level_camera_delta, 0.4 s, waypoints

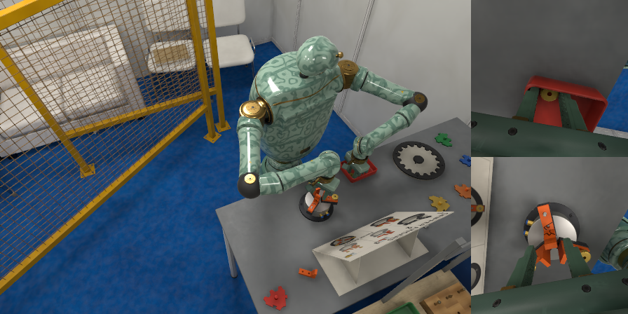R 286 1098 661, 0 100 1, -79 0 61, 42. L 484 1219 831, 0 100 -1, -39 0 92, 30. Base. Camera 2093, -4 79 62, 100 5 0

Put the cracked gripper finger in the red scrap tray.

R500499500 L500505500501500500500 B500500499
